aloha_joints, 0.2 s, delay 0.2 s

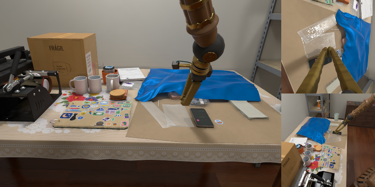R joints 1 30 110 57 28 -5, 920 107 94, 37 39 -84, 59 60 54, 0. Camera 244 -287 462, 64 65 -41, 72 -70 1
[0.023, 0.528, 1.922, 0.994, 0.496, -0.096, 0.00]

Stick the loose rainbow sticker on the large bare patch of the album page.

[0.125, 0.614, 1.811, 1.117, 0.578, -0.277, 0.00]
